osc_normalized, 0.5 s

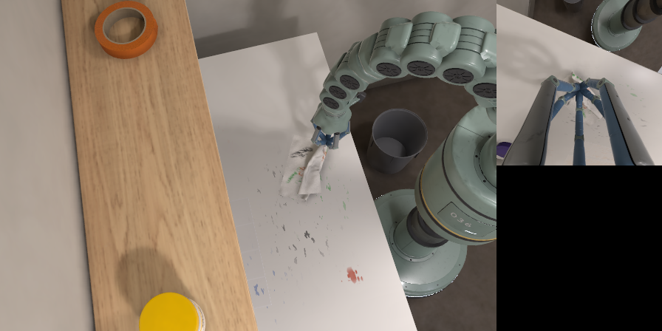R 102 -416 75, 0 0 -100, 98 20 0, 0, tips 0 -5 191, 5 -2 192, 3 4 192, -3 5 191, -6 -2 191. Camera 648 -246 1341, -27 -24 -93, -53 84 -6

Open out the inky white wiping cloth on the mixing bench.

[0.034, -0.300, -0.151, 0.010, 0.008, -0.374, 0.12, 0.000, 0.000, 0.000, 0.000, 0.000, 0.000, 0.000, 0.000, 0.000, 0.000, 0.000, 0.000, 0.000, 0.000, 0.000]
